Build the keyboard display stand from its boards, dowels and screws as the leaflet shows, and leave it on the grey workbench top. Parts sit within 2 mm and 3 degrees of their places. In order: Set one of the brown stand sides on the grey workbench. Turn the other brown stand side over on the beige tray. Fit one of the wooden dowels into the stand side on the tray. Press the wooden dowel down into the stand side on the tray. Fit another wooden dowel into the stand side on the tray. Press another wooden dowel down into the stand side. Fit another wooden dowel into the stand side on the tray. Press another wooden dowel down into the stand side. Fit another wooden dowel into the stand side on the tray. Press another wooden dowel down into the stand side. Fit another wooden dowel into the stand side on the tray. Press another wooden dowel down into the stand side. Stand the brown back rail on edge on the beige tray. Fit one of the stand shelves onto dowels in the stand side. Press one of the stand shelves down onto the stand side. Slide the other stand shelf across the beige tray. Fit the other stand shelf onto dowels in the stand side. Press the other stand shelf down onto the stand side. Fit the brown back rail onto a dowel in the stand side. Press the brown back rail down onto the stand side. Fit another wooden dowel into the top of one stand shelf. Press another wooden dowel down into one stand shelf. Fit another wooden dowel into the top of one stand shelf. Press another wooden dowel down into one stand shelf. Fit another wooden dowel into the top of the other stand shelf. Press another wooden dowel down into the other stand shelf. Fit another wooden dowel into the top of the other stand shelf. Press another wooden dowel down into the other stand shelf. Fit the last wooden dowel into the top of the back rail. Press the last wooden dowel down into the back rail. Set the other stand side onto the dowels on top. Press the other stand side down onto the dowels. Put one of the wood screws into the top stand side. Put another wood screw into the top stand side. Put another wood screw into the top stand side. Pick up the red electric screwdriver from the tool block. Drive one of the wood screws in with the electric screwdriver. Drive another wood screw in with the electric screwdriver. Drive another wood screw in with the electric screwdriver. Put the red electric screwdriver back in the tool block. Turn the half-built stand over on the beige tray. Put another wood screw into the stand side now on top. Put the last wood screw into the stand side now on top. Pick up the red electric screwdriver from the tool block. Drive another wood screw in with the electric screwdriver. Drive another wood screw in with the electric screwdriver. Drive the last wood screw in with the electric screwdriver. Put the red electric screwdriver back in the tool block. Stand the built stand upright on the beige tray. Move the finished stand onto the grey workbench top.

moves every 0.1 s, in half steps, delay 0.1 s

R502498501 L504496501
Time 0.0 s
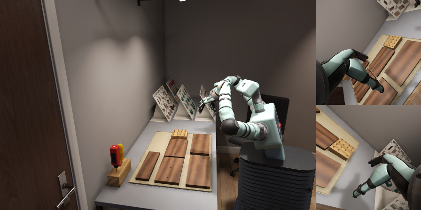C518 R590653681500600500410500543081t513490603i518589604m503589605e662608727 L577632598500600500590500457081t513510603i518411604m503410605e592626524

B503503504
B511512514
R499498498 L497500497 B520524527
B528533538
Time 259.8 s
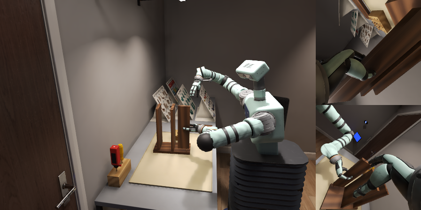C518 R560611629484595474450469419081t513489603i518589604m503589606e631602702 L539659602401500517483500401012t514473604i519448605m503447605e557637504

hold
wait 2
L501494496
hold
hold
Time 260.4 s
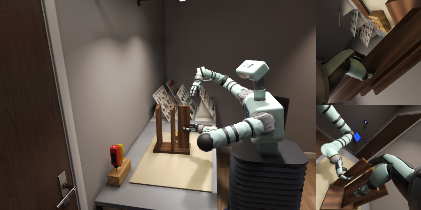C518 R560611629484595474450469419081t513489603i518589604m503589606e631602702 L539658602401500516484500401012t514473604i519448605m503447605e557636504

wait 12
Lt500478491
hold
hold
hold
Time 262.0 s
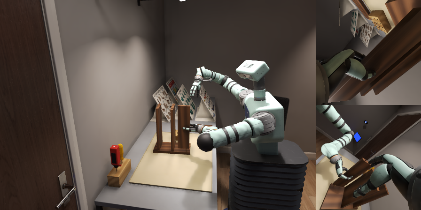C518 R560611629484595474450469419081t513489603i518589604m503589606e631602702 L539658602401500516484500401012t513473604i519448605m503447605e557636504

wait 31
Lt501478491i498518492m501509496
hold
hold
hold
Li498517493m500508497
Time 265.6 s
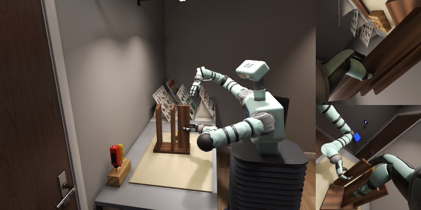C518 R560611629484595474450469419081t513489603i518589604m503589606e631602702 L539658602401500516484500401012t513473604i519449605m505448605e557636504

hold
L502498499
L500502500499502502500
L500506500
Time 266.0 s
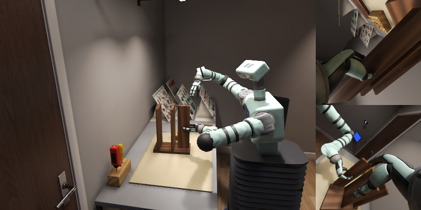C518 R560611629484595474450469419081t513489603i518589604m503589606e631602702 L539658602401500516484500401012t513473604i517448605m505448605e557637504

L502506499500500500500
L502504499
L501504498
L502502499
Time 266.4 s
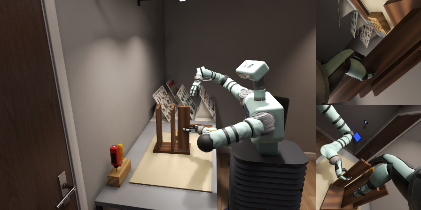C518 R560611629484595474450469419081t513489603i518589604m503589606e631602702 L538661602401500517483500401012t513473604i517448605m505448605e557638504

L503500497
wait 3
Lt502478491i500516494
hold
L502496499
hold
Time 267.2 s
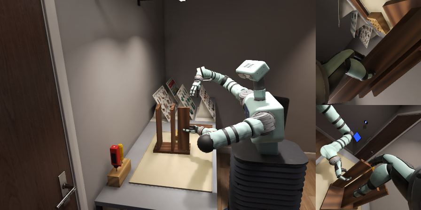C518 R560611629484595474450469419081t513489603i518589604m503589606e631602702 L538661602401500517483500401012t513473604i518448605m505448605e557638504

Li498517493
hold
hold
Li501516494
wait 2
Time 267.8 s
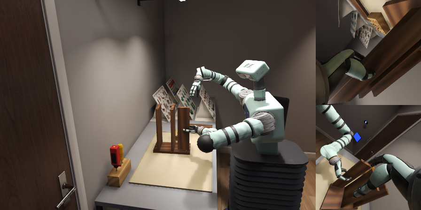C518 R560611629484595474450469419081t513489603i518589604m503589606e631602702 L538661602401500517483500401012t513473604i517448605m505448605e557638504

L502500499
L502504499
L503508497
L503510497
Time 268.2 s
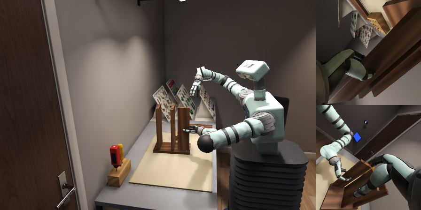C518 R560611629484595474450469419081t513489603i518589604m503589606e631602702 L538662602401499517483500401012t513473604i518448605m505448605e558639504

L502508499
hold
hold
hold
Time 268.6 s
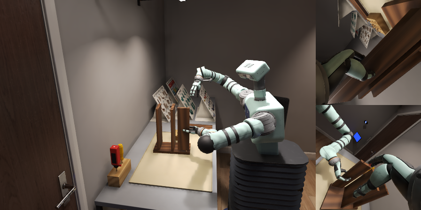C518 R560611629484595474450469419081t513489603i518589604m503589606e631602702 L538663602401499517483500401012t511473604i518448605m505448605e558639504

Lt505478491
hold
hold
hold
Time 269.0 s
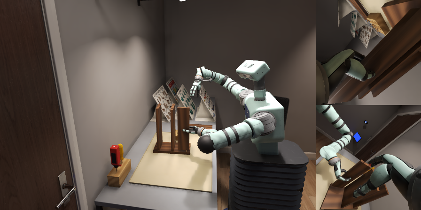C518 R560611629484595474450469419081t513489603i518589604m503589606e631602702 L538663602401499517483500401013t511473604i518449605m505448605e558640504

hold
hold
hold
Lt506477491i499516493
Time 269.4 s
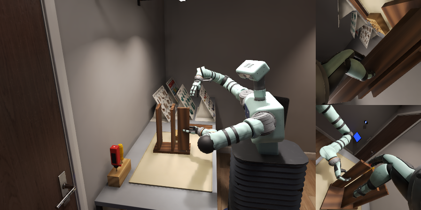C518 R560611629484595474450469419081t513489603i518589604m503589606e631602702 L538663602401499517483500401013t512473604i518449605m505448605e558640504

R495498488
R477502458
R459504432
R452502420 L501502496
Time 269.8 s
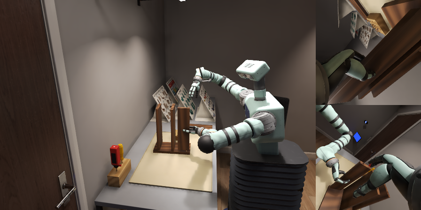C518 R557612624484595474450469419081t513489603i518589604m503589606e626603701 L539663602401499517483500401012t512474604i517449605m505448605e558640504

R453500418
R456504421498500501500
R459514426
R463536435499500502500e447512460
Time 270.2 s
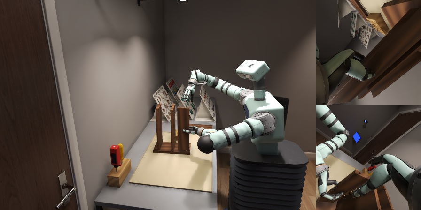C518 R545614604485595473450469419081t513489603i518589604m503589606e606604689 L538663602401499517483500401012t512473604i517449605m505448605e558640504

R471554448
R484556468
R494554486
R501550496 Lt507477491i500515494
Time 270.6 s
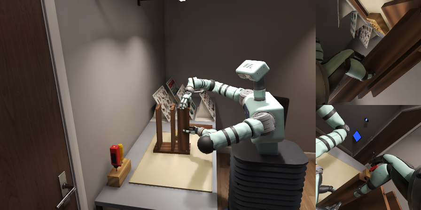C518 R540625597484595473451469419081t513489603i518589604m503589606e601607685 L538663602401499517483500401012t512473604i517449605m505448605e558640504

R502546499
R502540499
R502532499
R501526498
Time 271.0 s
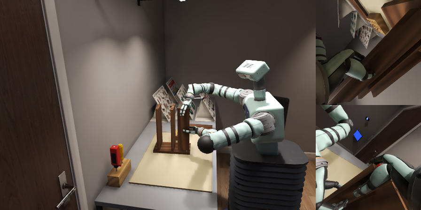C518 R540636597484595473451469419081t513489603i518589604m503589606e600613686 L538663602401499517483500401013t512474604i516449605m505448605e558640504

R501520498 L502504499
R501518498 L502506499
R501518498
R501520498 L502506499
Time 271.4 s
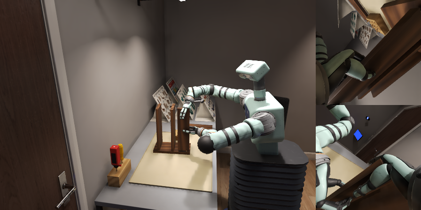C518 R540640597483595473451468419081t513489603i518589604m503589606e600616686 L538663602401499517483500401013t513474604i516449605m505448605e558640504

R501522498 L502506499
R499524498
R497526495 L502502499
R497528495 L502502499
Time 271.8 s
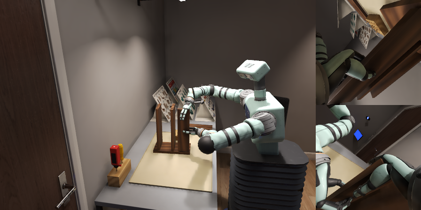C518 R540641596483595473451468419081t513489603i518589604m503589606e600617686 L538665602401500517483500401013t513474604i516449605m505448605e558640504

R499530498
R497532497 L502500501e498498506
R497532495 Le498498506
hold
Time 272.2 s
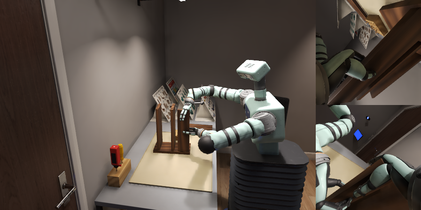C518 R540642596483595473451468419081t513489603i518589604m503589606e600618686 L538665602401500517483500401013t514474604i516449605m505449605e558640505

R499530498
hold
hold
R497530497
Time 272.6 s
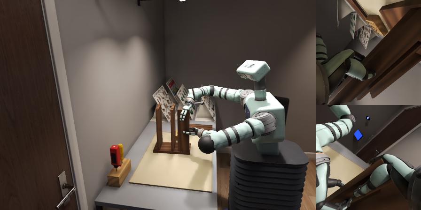C518 R540642596483595473451468419081t513489603i518589604m503589606e600618686 L539665602401500517483500401013t514474604i516449605m505449605e558640505

hold
R499532498
L502498501
hold
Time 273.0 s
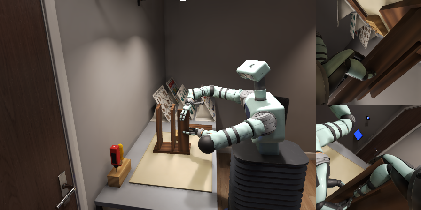C518 R540642596483595473451468419081t513489603i518589604m503589606e600618686 L539665602401500517483500401013t514474604i516449605m505449605e558640505

hold
hold
hold
hold
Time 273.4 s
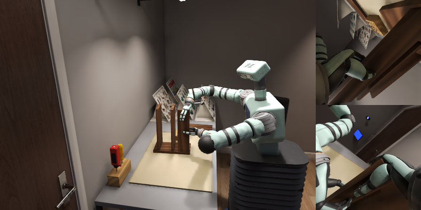C518 R540642596483595473451468419081t513489603i518589604m503589606e600618686 L539665602401500517483500401013t514474604i516449605m505449605e558640505

hold
hold
hold
Lt504476490m499507496
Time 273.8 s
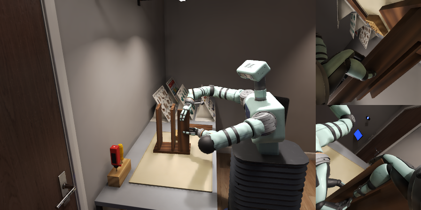C518 R540642596483595473451468419081t513489603i518589604m503589606e600618686 L539665602401500517483500401013t514474604i516449605m505449605e558640505

Lt503478492i500513495m499506497
R498516499 Lt501490497i500506498m500503499
R499496502 Lt501500500i500499500m501500500
R501476502 Lt501501500m501499500
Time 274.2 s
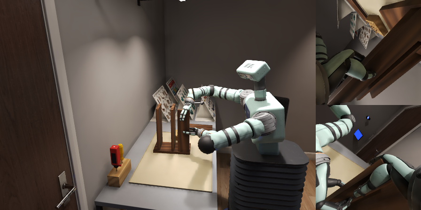C518 R540642596484595473451469419081t513489603i518589604m503589606e600618686 L538665602401500517483500401014t513475605i517448605m505448605e558640505

R506456502 Lt501501500i500498500m500498500
R508436500 Lt500502500i500498500m500498500
R506426500 Lt500504500i500496500m500496500
R504422499 L516496496t500509500i500491500m500490500
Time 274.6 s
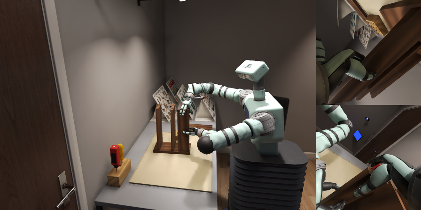C518 R540632597484595473451469419081t513489603i518589604m503589606e600613686 L538665602401500517483500401018t514477605i517446605m505446605e558640505

R502422499e497458489 L531494492t499513500i501486500m499486501
R500446500e498470491 L540492491500498500500
R500478500 L543492494m499494500
R502494499 L543492494
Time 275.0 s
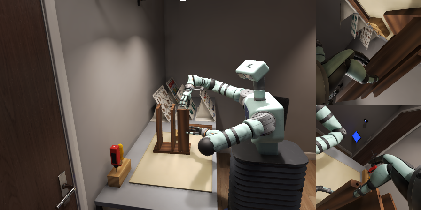C518 R540619597484595473451469419081t513489603i518589604m503589606e600604684 L545664601401500517483500401044t513489605i517433605m504433606e558643505

L542492491e503516505
L542492491
L542492493
L530494496
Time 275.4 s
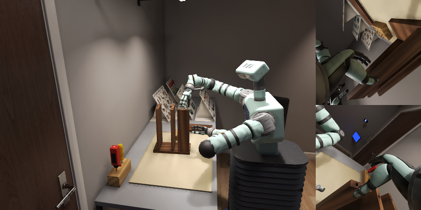C518 R540619597484595473451469419081t513489603i518589604m503589606e600604684 L554663599401500517483500401046t513490605i517431605m504432605e560647506

L513496498
hold
hold
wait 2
L502500499
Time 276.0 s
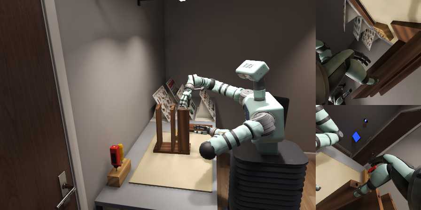C518 R540619597484595473451469419081t513489603i518589604m503589606e600604684 L557662599401500516484500401046t513490605i517431605m504432605e560649506

L504500501
L504500501
hold
hold
hold
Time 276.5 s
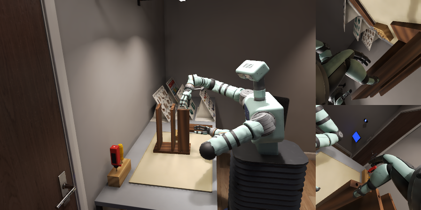C518 R540619597484595473451469419081t513489603i519589604m504589605e600604684 L557663599401500516484500401046t513490605i517431605m504432605e561650506

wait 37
Ri501500500
Ri502500500m501500499
Rm502500499
Rm502500500
hold
hold
hold
hold
hold
hold
hold
hold
hold
hold
hold
hold
hold
hold
hold
hold
hold
hold
hold
hold
hold
hold
hold
R505498504t500504501i500499501m500496500 L500496492502500501500m500499500
R511500526499508502500i500497501 L488498457511496497500t500502500i500498500m500497500e505492456
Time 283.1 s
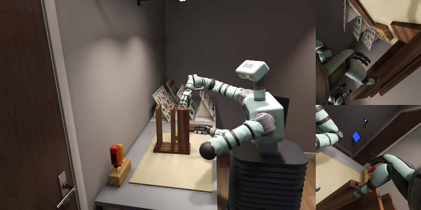C518 R540619597484595473451469419081t513489603i520589604m506590605e600604684 L557663599401500516484500401046t513490605i517431605m504432605e561650506

R520502547499514502500t500507501i500493501m500498500 L473498421519490493500i500497500e515488419
R525504557500518500500t500506501i500493501m500495500 L459494411520484489500t500505500i500495500m500495500e522484409
R525510559500518500500t500507500i500494500m500492500 L449488417520482483500t500503500i500497500m500498500e523476415
R521518558498518499500t500505500i500495500m500495500 L441486431517482478500t500506500i500495500m500495500e518466432
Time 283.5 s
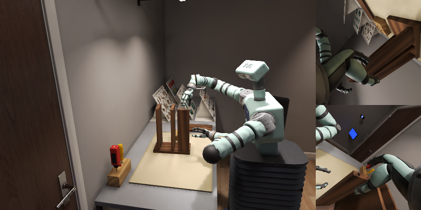C518 R544620608480595475442468425074t513497604i520582605m505584605e612604693 L550662582400506508493514401053t513493605i518428605m504428605e565646487

R517524557499520498500t500505500i500493500m500494500 L436484448512482472500t500503500i500498500m500498500e512460451
R514530554499520496500t500506500m500495500 L436478463509482469500t500506500i500495500m500494500e503454468
R512536551500520494500t500508500i500493500m500493500 L436476475507484469500t500503500i500497500m500497500e497448480
R509540548500520494500t500505500m500489500 L435474486503488468500t500505500i500494500m500494500
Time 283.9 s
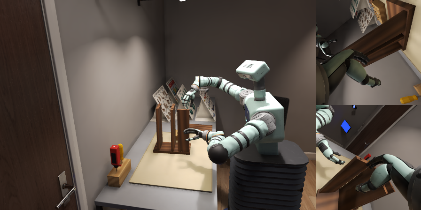C518 R547625619478595476432467434061t513502604i520575605m505577605e620605699 L537660572403524498508522403061t513497605i518424605m504424605e566638479

R506542543502520494500t500507500i500494500m500493500 L438472492504490466500i500497500m500497500
R503546538502520492500i500495500m500494500 L440470497504492464500t500505500i500495500m500495500
R500548537502520492500t500507500i500493500m500493500 L439468501504494464500
R494550534502520492500t500510500i500490500m500495500 L440466507504494466500t500504500i500496500m500496500
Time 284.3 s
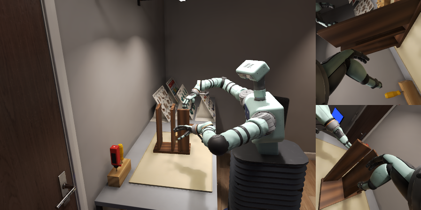C518 R548637630479596480420472447044t513511604i520568605m505567605e629607703 L521655570415552491522521405074t513504605i518418605m504418605e565622479

R493552531502520492500t500511500i500493500m500493500 L441466510504496464500i500497500m500497500
R489552530502520492500t500510500i500495500m500495500 L442464512504498464500t500503499i500497499m500496500
R488552528504520493500t500503500i500495500m500495500 L444462513506498464500e489446530
R486552525505520491500t500503500i500495500m500495500 L444460515508500465500t500504499i500498499m500496500
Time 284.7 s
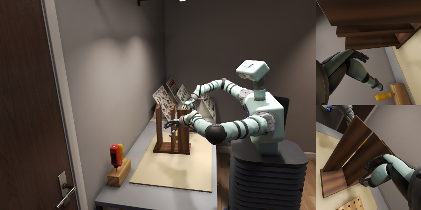C518 R545650638483597485411478460025t513522605i520559605m505560605e629610703 L508649572432573491530516406081t513507604i518414605m504414605e562611484

R483552524505518491500t500504499i500497499m500497499 L446458515510500465500t500502499i500497499m500498500
R481552524505518491500t502523492i499490497m500489496 L447456516514500467500t500502500i500495499m500498500
R479552523505518491500t500503499i500498499m500498499 L447454516516500467500
R477552521507518492500t502515494i499491498m499491497 L449452517516500467500
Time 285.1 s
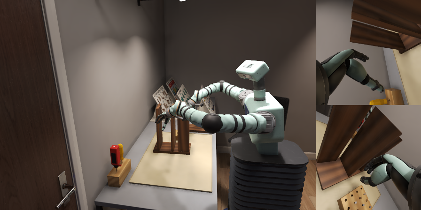C518 R542661643488599489406485471013t513529603i520553604m505554604e626614702 L497641576451587497534515407081t513510603i517414605m504411605e560605491

R475552520507518492500t499489503i501504501m500503502 L453450518519498470500
R474550519507518492500t499491503i501504502 L456448514522496473500
R474550519507518492500 L461446512524494474500
R472550519507518490500i500502501e461520478 L467444507526490476500
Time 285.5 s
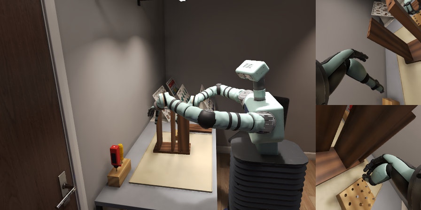C518 R536673648494600495402493483010t513530603i520552605m505552604e620620700 L486631580474596509539519410081t513511603i518411604m504411605e557604503

R472544517507516490500 L472446504524488482500
R485524508506510495500 L485466502515492490500
R498506501
R502496499
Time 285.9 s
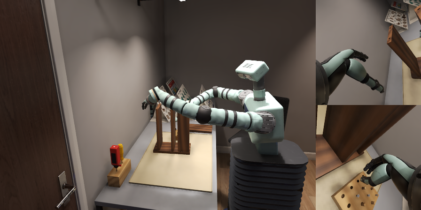C518 R530683652501600500400501494016t512525604i520554606m505554605e613624696 L480621583487596524548527417081t513510603i518411604m504410605e556603514

hold
hold
hold
R501496498
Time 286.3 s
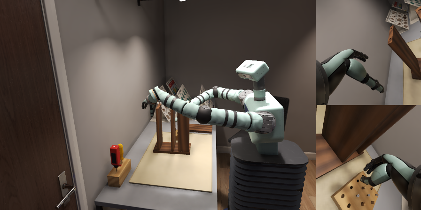C518 R531683652500600500400500495016t513525604i520554606m505554605e613624696 L480621583487596524549527417081t513510603i518411604m504410605e556603514

R501494498 L503498497
hold
hold
hold
B500496500
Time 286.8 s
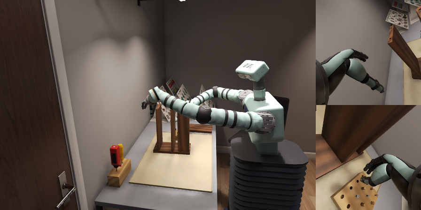C518 R530683652500600500400500495016t513525604i520554606m505554605e613624696 L480621582487596524549527417081t513510603i518411604m504410605e556603514

B500485501
B501473502
B501469502
B501477502
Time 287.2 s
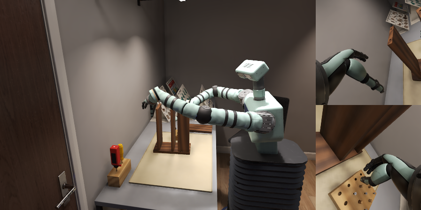C518 R531682659500600500400500494016t513525604i520554606m505554605e615624706 L481621588487596524549528417081t513510603i518411604m504411605e558603523

hold
hold
hold
hold
